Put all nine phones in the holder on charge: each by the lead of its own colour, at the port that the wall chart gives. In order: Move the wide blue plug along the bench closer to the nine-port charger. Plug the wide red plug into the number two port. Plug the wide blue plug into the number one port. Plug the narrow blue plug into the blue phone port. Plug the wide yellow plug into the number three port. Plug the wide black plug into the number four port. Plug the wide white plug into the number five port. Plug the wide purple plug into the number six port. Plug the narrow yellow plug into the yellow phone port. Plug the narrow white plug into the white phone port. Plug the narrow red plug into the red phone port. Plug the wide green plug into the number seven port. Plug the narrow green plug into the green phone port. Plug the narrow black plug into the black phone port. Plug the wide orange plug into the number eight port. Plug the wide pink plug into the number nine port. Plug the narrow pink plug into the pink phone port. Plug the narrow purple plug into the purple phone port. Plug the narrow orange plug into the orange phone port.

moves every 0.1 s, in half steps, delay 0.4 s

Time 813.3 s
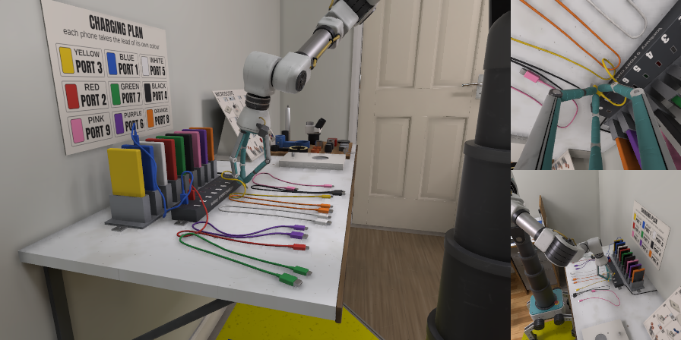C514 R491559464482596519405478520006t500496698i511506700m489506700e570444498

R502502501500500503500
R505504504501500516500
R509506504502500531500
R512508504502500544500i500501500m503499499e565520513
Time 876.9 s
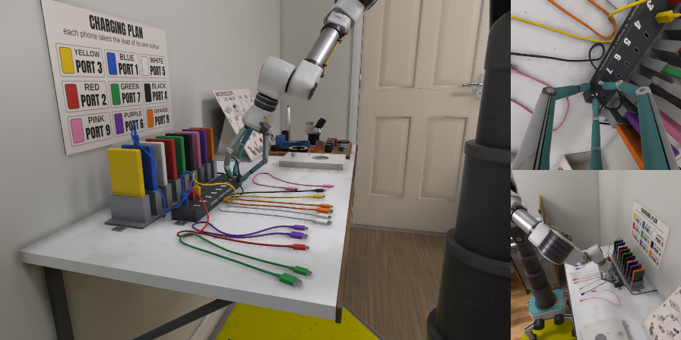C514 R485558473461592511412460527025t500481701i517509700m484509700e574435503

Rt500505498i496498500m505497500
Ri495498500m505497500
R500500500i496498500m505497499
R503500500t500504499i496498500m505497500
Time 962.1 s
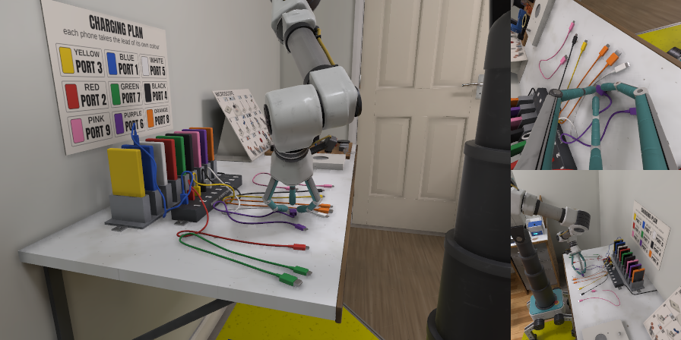C514 R520564423507574567492567426015t500494700i516509700m484509700e523450444

Ri499502500m501502500
Ri499503500m501503500
Ri491499500m508499501
Ri493500501m506500502
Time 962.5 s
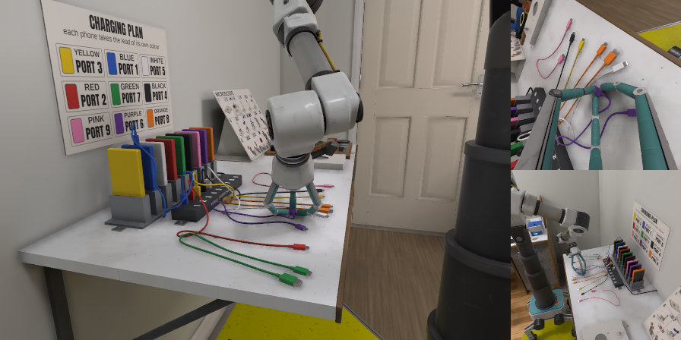C514 R520565423507574566492567426014t500494700i516508700m484508699e523451444

Ri493500501m506500501
Ri491500500m510499499
Ri489499498m512498497
Ri487498496m513498496
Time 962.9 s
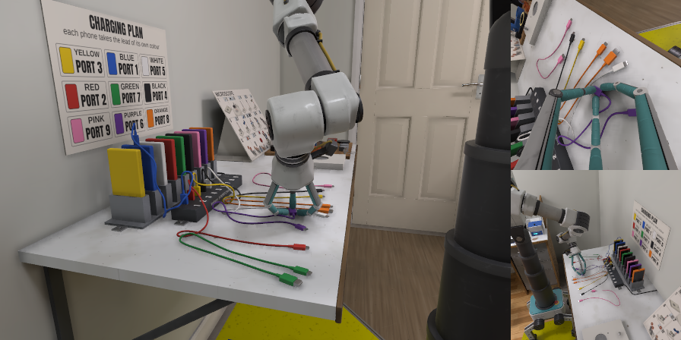C514 R520565423507574566492567426011t500494700i513507700m487507700e523451444

Ri488499496m512500496
hold
Rm513501496
hold
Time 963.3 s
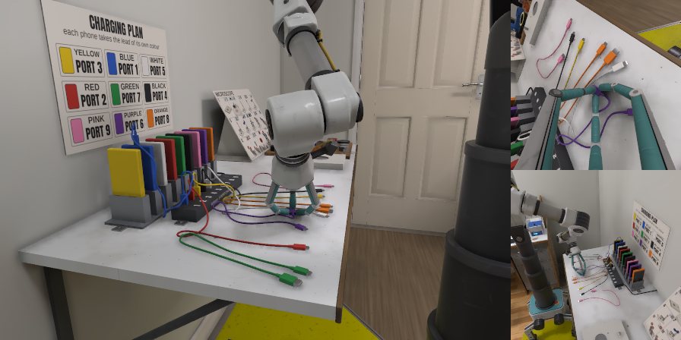C514 R520565422507574566492567426009t500494700i512506701m488506701e523451444

hold
R502492501
R501484498
R502474497
R504474495
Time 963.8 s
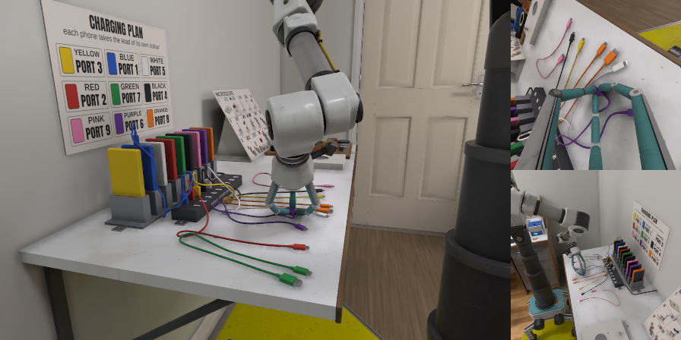C514 R520565423507574566492567426009t500494700i512506701m488506701e523451444

R502482497
hold
hold
R502500501
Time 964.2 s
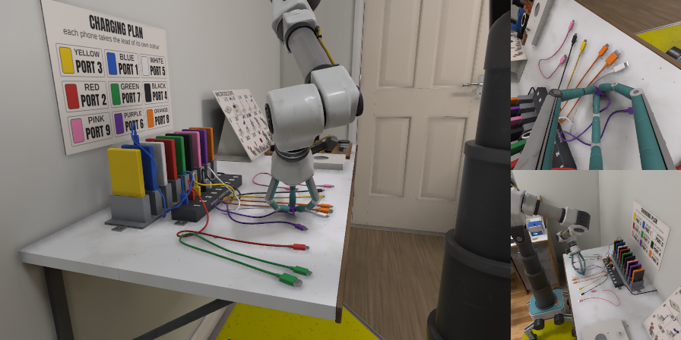C514 R520561422507575566492567426010t500494700i513506701m488508701e523449445

hold
R500498503499502502500
R500490507494508511500
R495478514486518522500
R494470518480524530500
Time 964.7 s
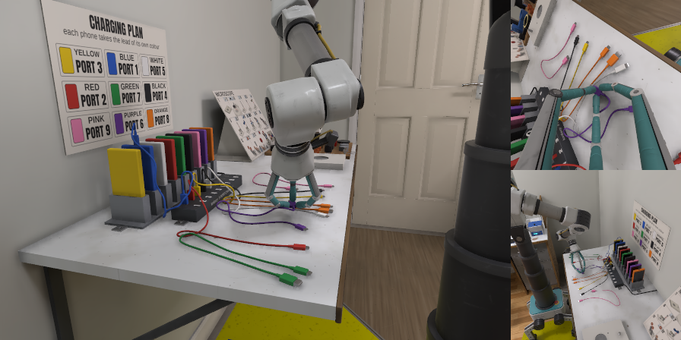C514 R520560422507574566492567426010t500494700i513506701m488508701e522448445

R494466521479526532500
R494468521479526532500
R492470521478526533500e547490588
R491474526478526533500e559500589
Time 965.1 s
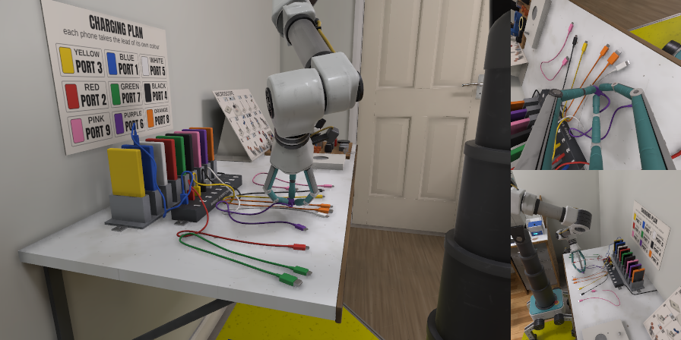C514 R518557423505579561479561423010t500494700i513506701m488508701e524445453

R492476531478528533500e561498585
R492480534478528533500
R489482534478526533500e570500577
R488486539478526533500e585512576
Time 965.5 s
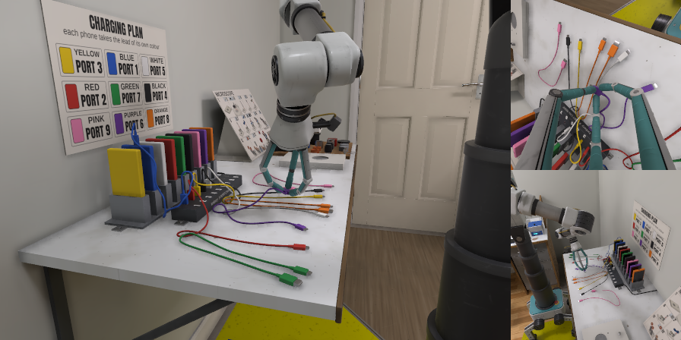C514 R516551426496587549454542421010t500494700i513506701m488508701e531442468

R489490542479526532500
R488492546479526534500
R487494548479526534500
R487496548478526533500
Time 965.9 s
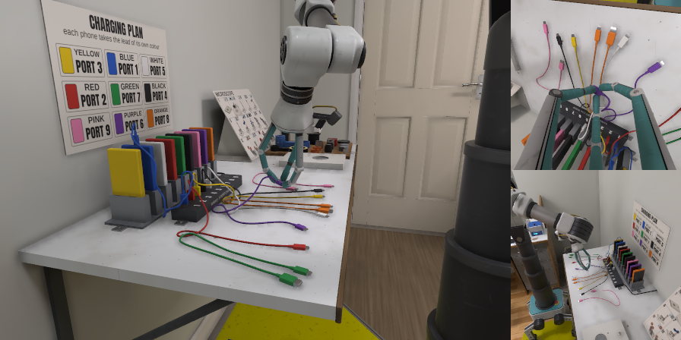C514 R513549431487591539438524425010t500494700i513506701m488508701e544442482

R487496548478526533500
R487496548478526533500
R487496548478526533500
R485498546478526533500
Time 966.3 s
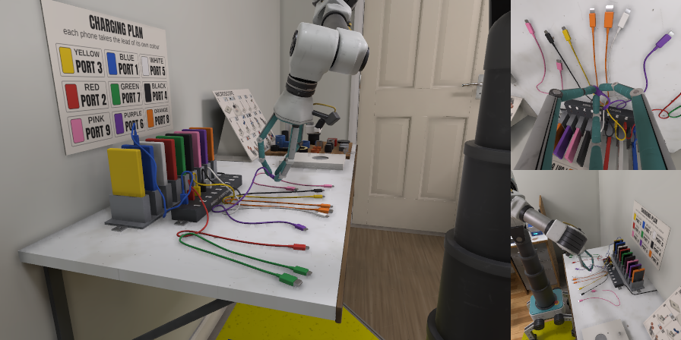C514 R510547438475592531424501435010t500494700i513506701m488508701e558442493

R486502545478526533500
R488506543479526534500
R486508542479526534500
R487512538479526534500
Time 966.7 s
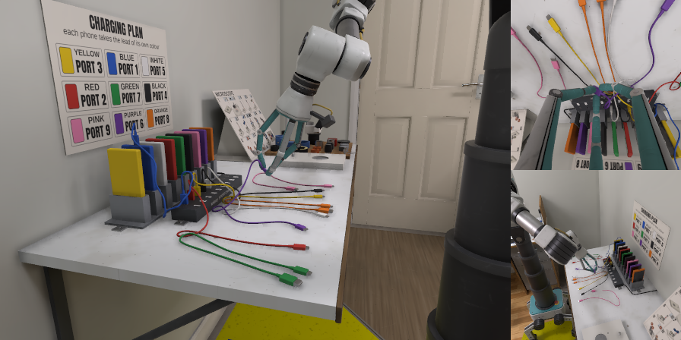C514 R506546446460589523416475452010t500494700i513506701m488508701e573441500

R485514536478526533500e545508506
R486520532478526533500e538512503
R485522534478526533500
R486528529478526533500
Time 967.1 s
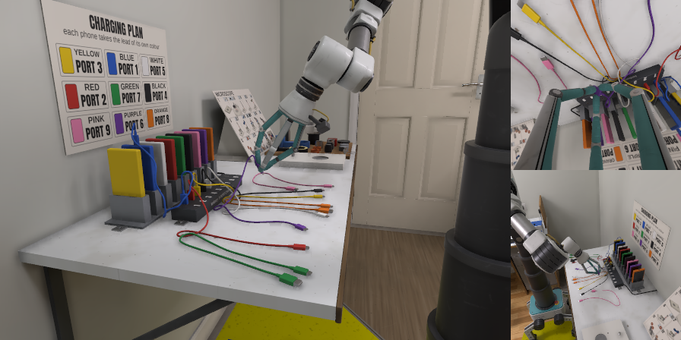C514 R502547453447582520417454470010t500494700i513506701m488508701e585442503

R484528528479526534500
R484532525479526534500
R484532525478526533500
R481534526478526533500
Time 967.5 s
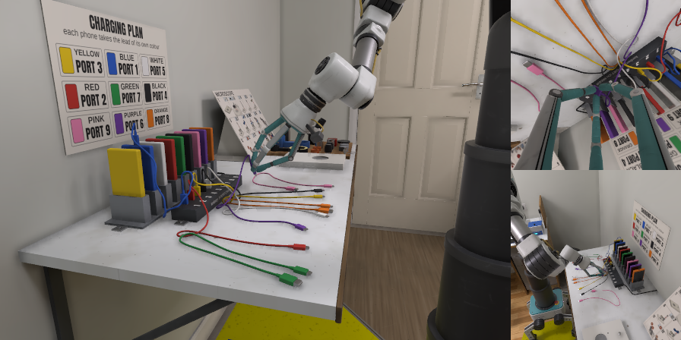C514 R498550458435573520424435490010t500494700i513506701m488508701e591445503

R480536523480522530500
R480538517486516522500
R482536511e482526481
R485524506
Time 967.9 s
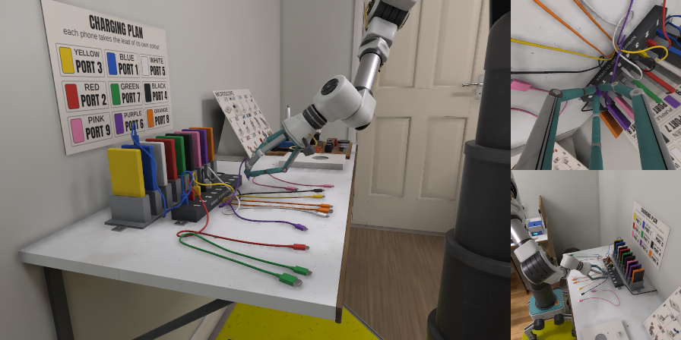C514 R494555463425562522439422510010t500494700i513506701m488508701e594452500

hold
hold
hold
R502498504488500503500
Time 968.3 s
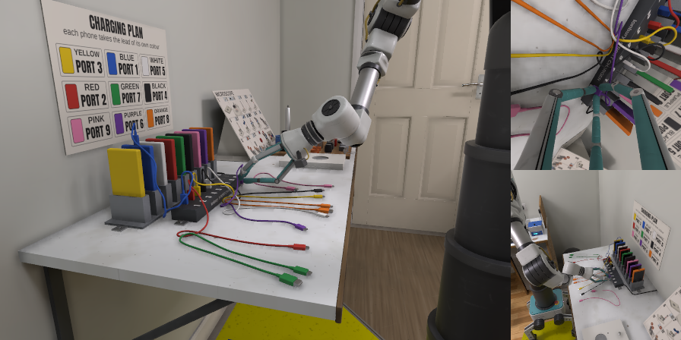C514 R491560465422557524445418517010t500494700i513506701m488508701e593457497

R497496508476500505500
R493496510478498503500
R488498509484498501500
R485500506
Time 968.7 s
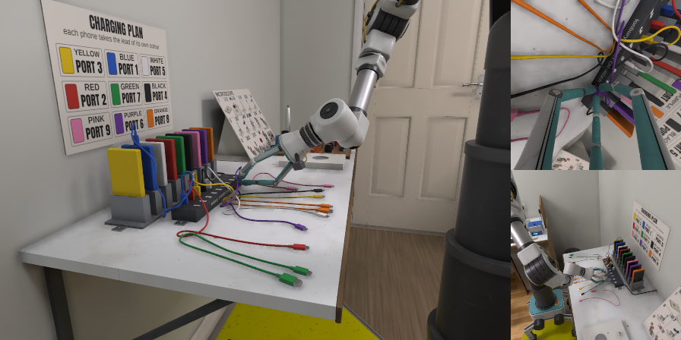C514 R490560465421557522446418519010t500494700i513506701m488508701e592457497

R486500505
R490500503
R492500504
hold
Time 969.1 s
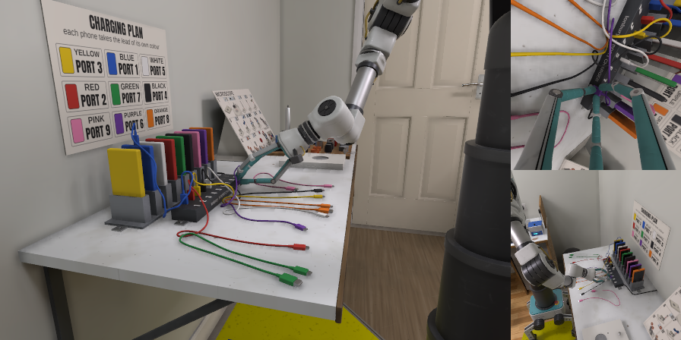C514 R488559466420558516446420526010t500494700i513506701m488508701e594455499

Rt500500499
hold
Rt500500499
R496502502
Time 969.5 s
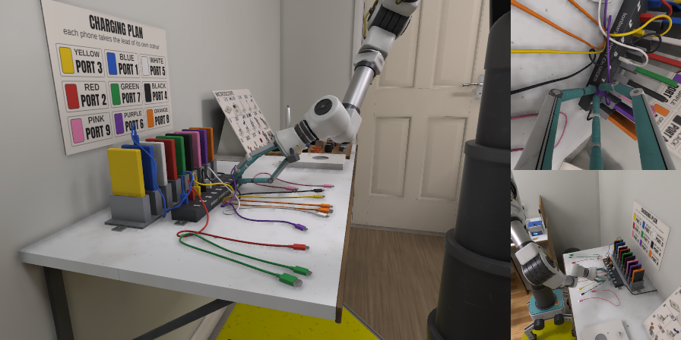C514 R487559466421559516446420526010t500494700i513506701m489507701e594455499

Rt500501500i507504500m493504500
Ri506504499m494504499
Rt500501501i506503499m494504499
R499500502t500502501i504502500m496502500
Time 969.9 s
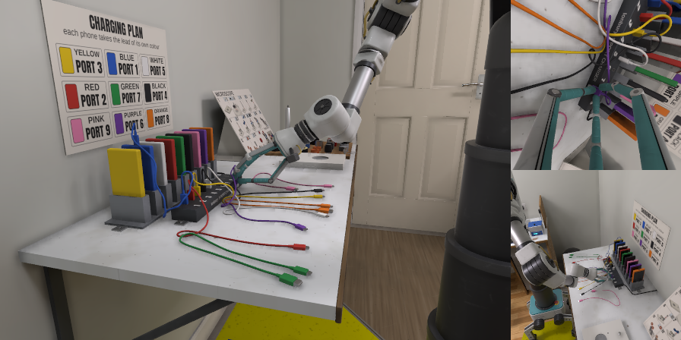C514 R487559467421559516446420526010t500493699i513506701m489507701e594455499

Rt500503501i501501501m499500501
Ri500500501m501499501
Rt500503500
Rt500503498
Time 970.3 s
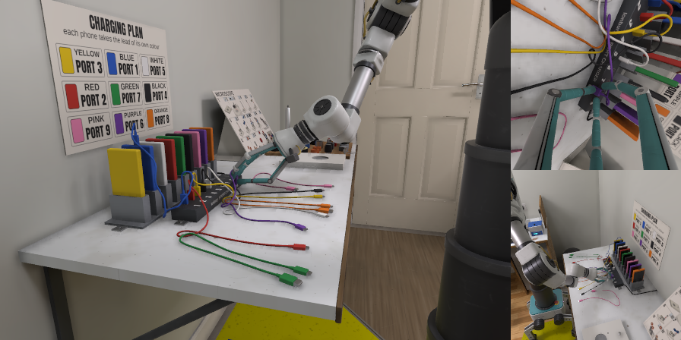C514 R487559467421559516446420526021t500493700i520510701m481512700e593455499

Rt500502497
Rt500500498
Rt500501498
Rt500501499
Rt500502500
Rt500503501
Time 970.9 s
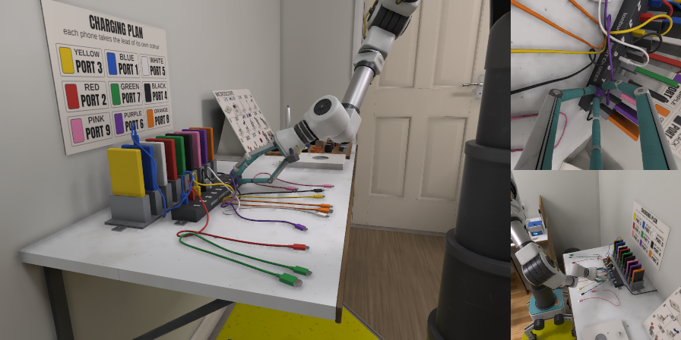C514 R487559467421559516446420526019t500493699i519510701m483511701e593455499

Rt500504502i504503499m494503499
hold
Rt500504501
Rt500503499
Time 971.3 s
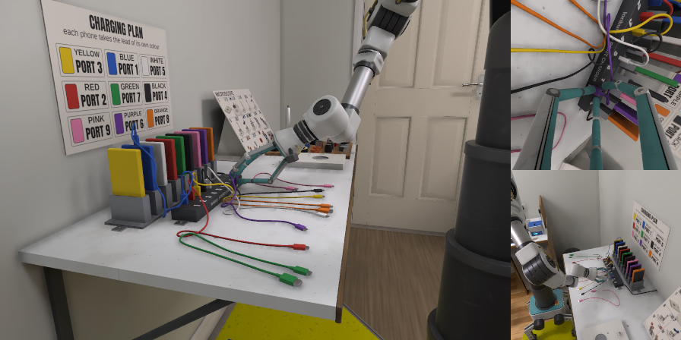C514 R487559467421559516446420526020t500493699i519510701m483511701e593455499

Rt500502498
Rt500499498
Rt500498498
hold
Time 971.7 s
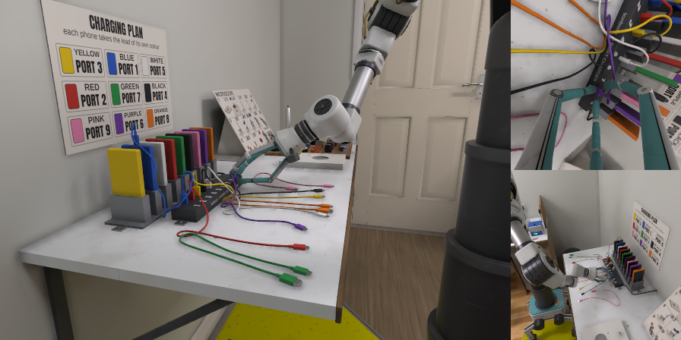C514 R487559467421559516446420526026t500494701i523513700m477514700e594455499

Rt500500499
Rt500502501
Rt500504502
hold
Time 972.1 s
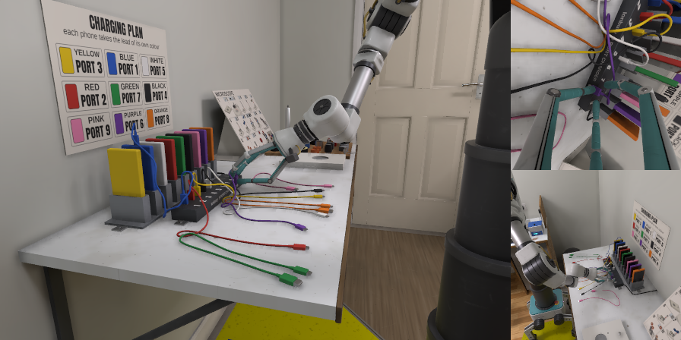C514 R487559467421559516446420526028t500492698i523513700m477514700e593455499

Rt500505501
Rt500505500
R493500502501500498500t500504498
R486498505502500487500t500501498
R481494506504502471500t500498499e463472510
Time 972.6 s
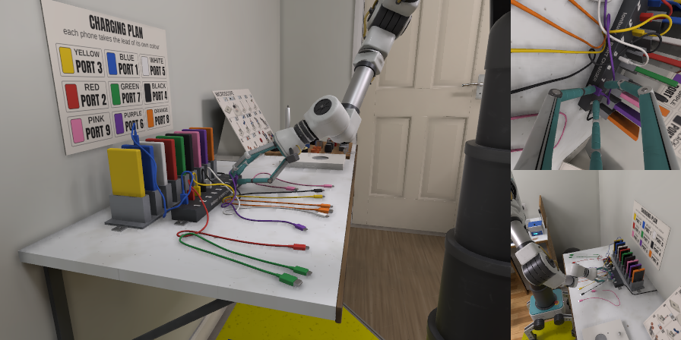C514 R487559467421559516446420526027t500494701i523513700m477514700e594455499

R478490506506502459500t500498498e444462511
R474490505506500455500t500500498e430454510
R475492504506500452500t500505498
R475492504506500452500t500507500
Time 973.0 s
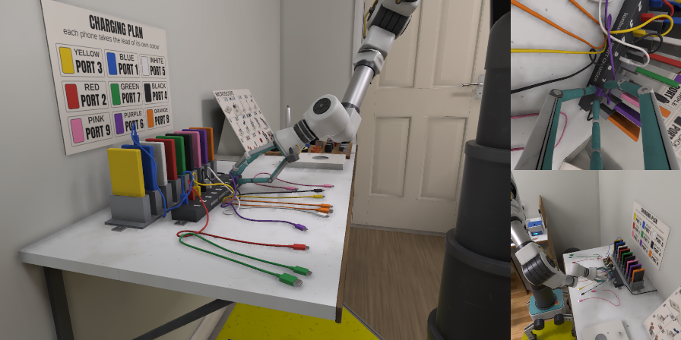C514 R487559467425564516440424526027t500492700i523513700m477514700e592453499

R475492504506500452500t500504502
R475494504506500455500t500504502
R479496502504500468500t500507500
R486500502503500482500t500512497
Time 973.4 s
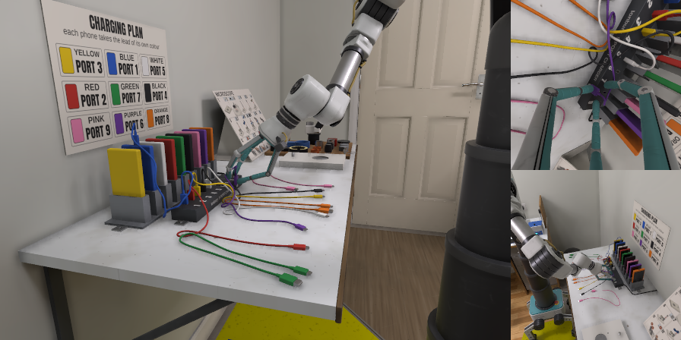C514 R485559467445582518422442524031t500487700i523513700m477514700e580445501

Rt500514496
Rt500514496
Rt500514496
Rt500509497i493496500m507496500
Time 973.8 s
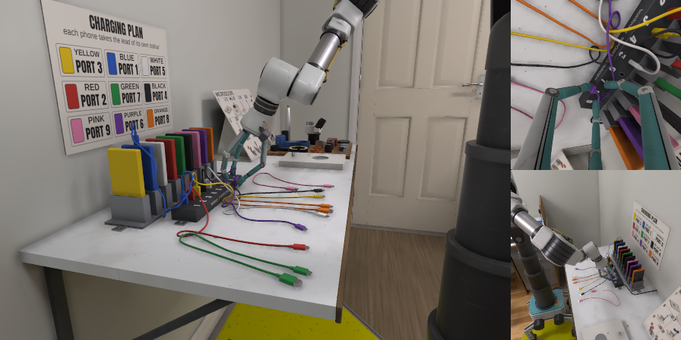C514 R484558467464591520411460523034t500482703i523513700m477514700e569440499

Rt500514496m506496501
Ri493496501m506496501
Rt500514496i493496500m507495500
Ri493496500m508495499
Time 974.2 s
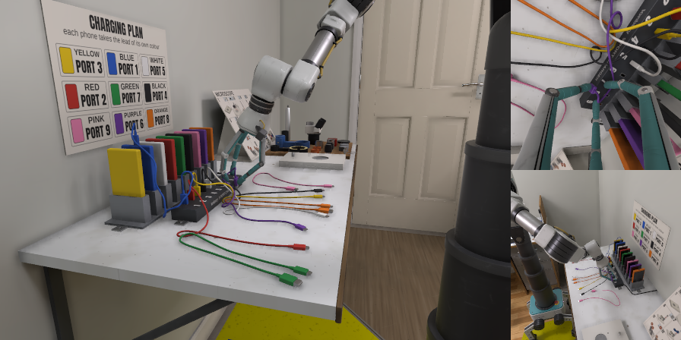C514 R484559467465591521411461523031t500483703i521512700m478513700e569440499

Ri492495499
Ri492494498
Ri492493498
Ri495494498
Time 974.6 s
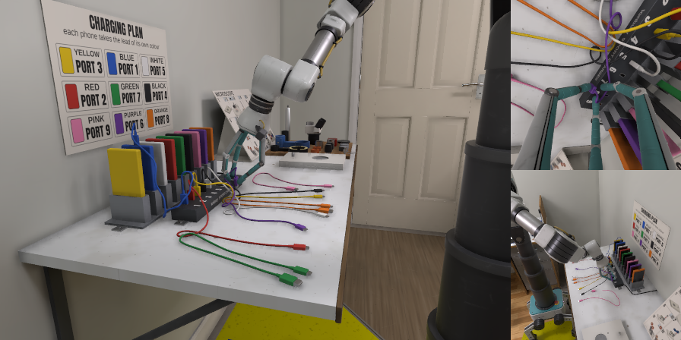C514 R484558467465591520411460523017t500483702i512508700m488507700e569440499

Ri501497499
Ri506499500
Ri508500500
Ri509501501
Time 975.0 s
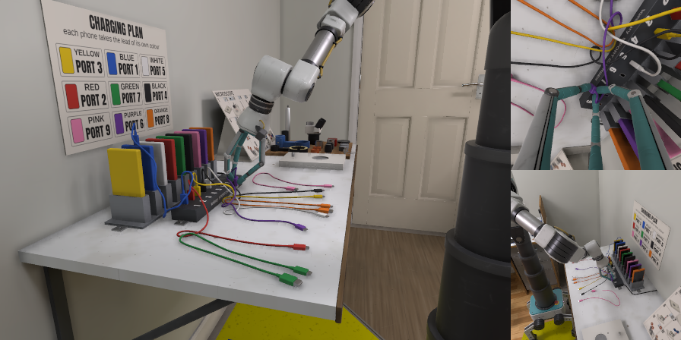C514 R484559467465591521411461523009t500483702i504503699m491505700e569440499

Ri509503502
Ri508504503
Ri504504503
Ri500503502
Rt500508497i496499500m504498500
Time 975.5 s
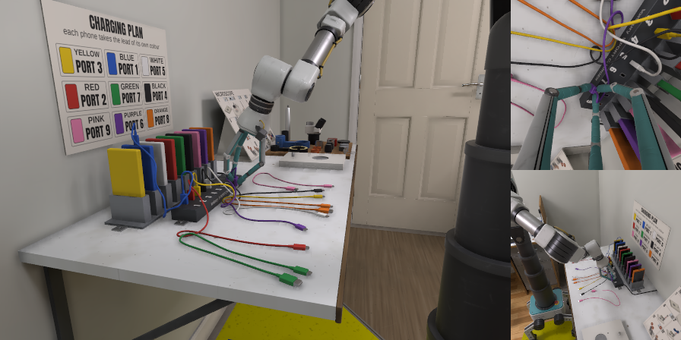C514 R484559467465591521411461523013t500483702i511505699m491505700e569440499

Ri494497499m505497500
R493500502i494496499m505497500
Rt500508498i495497500m505497500
Rt500507498i496497500m505497500
Ri496497500m506497500
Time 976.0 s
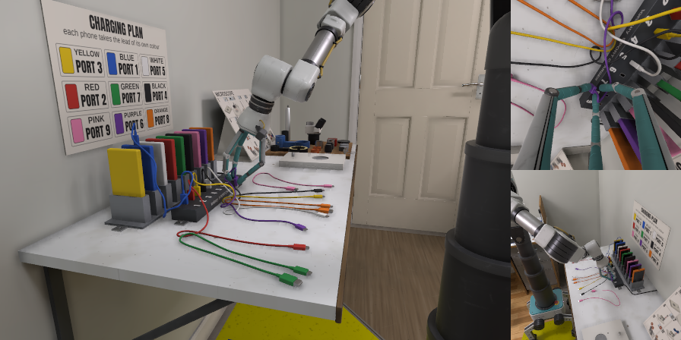C514 R484558467465591521411460523013t500482702i511507700m493504700e569440499

Ri495497499m505498499
Ri494497499
Ri493497499
Rt500508497
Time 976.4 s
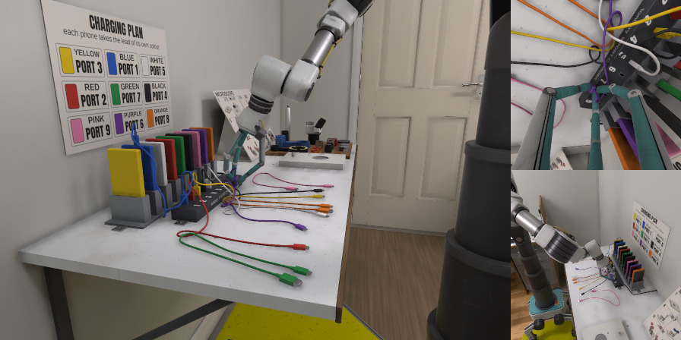C514 R483558467464591521411460523007t500481702i506503700m496501701e568440499

Rt500511496i493497497m508497497
Rt500516495i488494495m514494494
hold
hold
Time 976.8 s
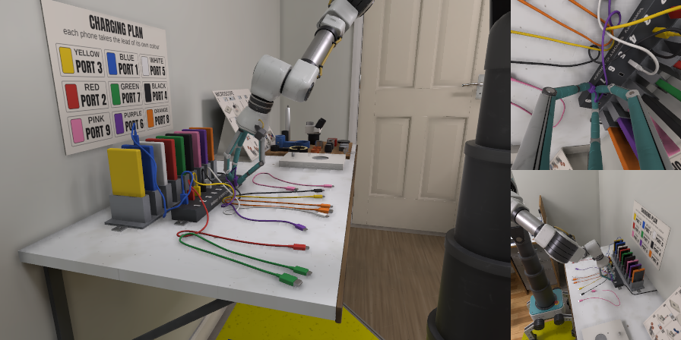C514 R483558467464591521411460522007t500480702i505502701m496500701e568440499

hold
hold
hold
R502502501
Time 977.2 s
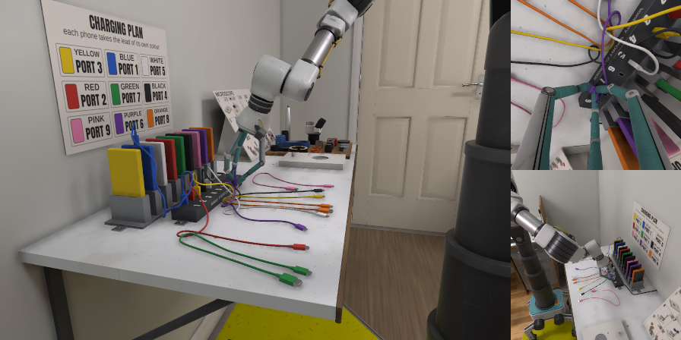C514 R483558467464591521411460522005t500481701i505502700m497500701e569440499

hold
R504502501
R506500499
R506500499
R507500498
R510500497t500512496
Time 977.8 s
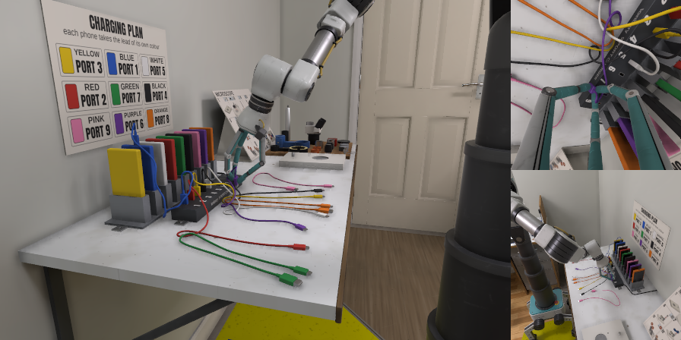C514 R483558467464591521411460523005t500482701i505502700m497500701e569440499

R512498497
R514498498t500512496i487493494m514492493
R514498498t500513496i485492493m516491492
R514498498t500514496i484491493m517491492
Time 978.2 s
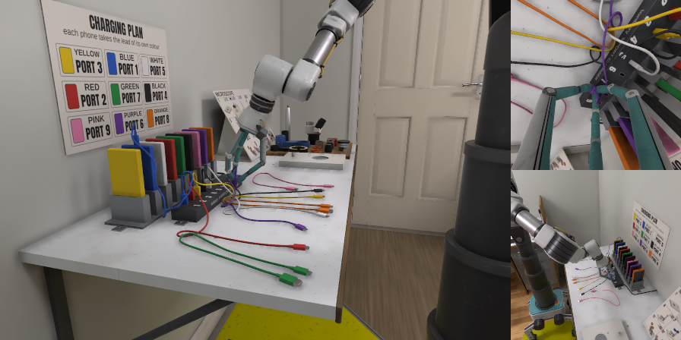C514 R484558467464591521411460522003t500485700i505502701m497501701e570440500

R512498497t500514495i483490492m518490491
Rt500515495i482489491m520489490
Rt500516494i480488490m521488489
Rt500517494i479488489m522487488
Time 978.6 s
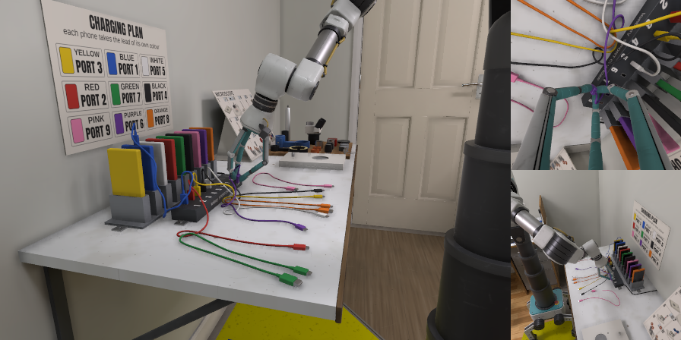C514 R486557467464591521411460522002t500486700i505503701m497501701e571440500

Rt500518494i478487489m524487488
Rt500519494i476486488m525486487
Rt500520493i475485487m526485486
Rt500521492i474484486m527485485
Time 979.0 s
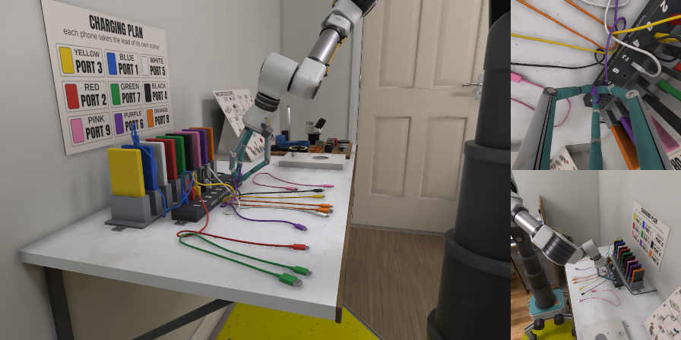C514 R487557466464591521411460522001t500487699i504503700m497501701e571440500

Ri473484485m529484484
Rt500522491i472483484m530483483
R503496500500496500500t500523491i470482483m531482482e492490501
R506476495498484496500t500524490i469481482m532481481
